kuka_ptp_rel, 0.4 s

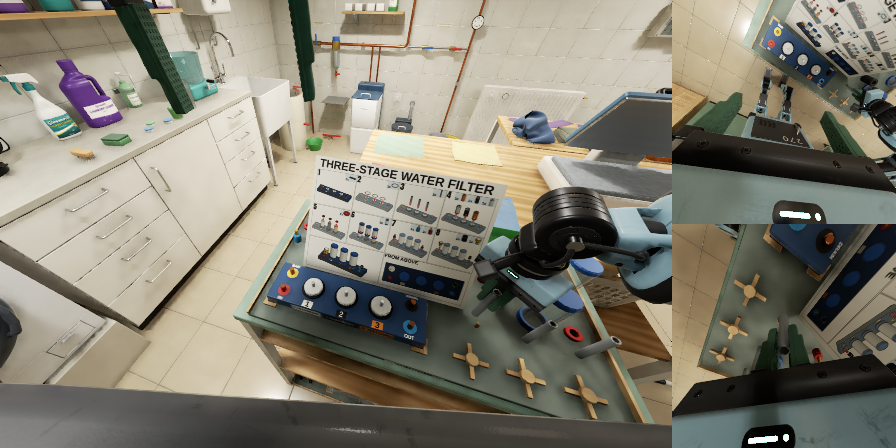R joints 111 65 -98 129 -91 86 -58, 368 -281 987, 0 0 -100, 86 52 0, 15. L joints 138 25 -72 89 125 -115 85, 380 103 1335, -4 -8 -100, 12 -99 7, 110. Torso joints 472. Base. Head 3 45. Camera 150 4 1395, 71 4 -71, 5 -100 0

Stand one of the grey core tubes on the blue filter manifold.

R: PTP_REL {A1 1.71, A2 -15.08, A3 0.39, A4 -2.79, A5 2.41, A6 -0.39, A7 12.07}
R: GRIP(8.3)
L: PTP_REL {A1 0.16, A2 -0.05, A3 0.06, A4 -0.06, A5 0.05, A6 -0.07, A7 0.05}
